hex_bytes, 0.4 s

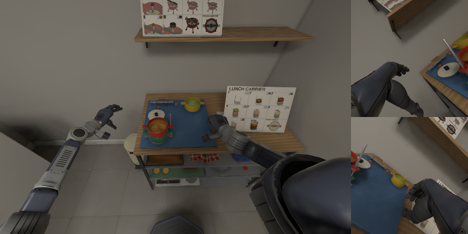R 186 534 437, -4 91 41, -8 -41 91, 26, tips 15 27 124, 21 67 125, 4 68 125, -12 68 121, -27 70 109. L -338 546 512, 16 80 57, -22 60 -77, 96, tips 15 12 123, 21 -106 124, 4 -106 125, -13 -107 122, -28 -104 102. Base. Camera 1563, 0 72 69, 100 0 0

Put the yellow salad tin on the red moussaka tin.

7F880680B800800800BAF8008008008008008008008008008008008008008008008047F980B800800800000800800800800800800800800800800800800800800800BAF44EA28
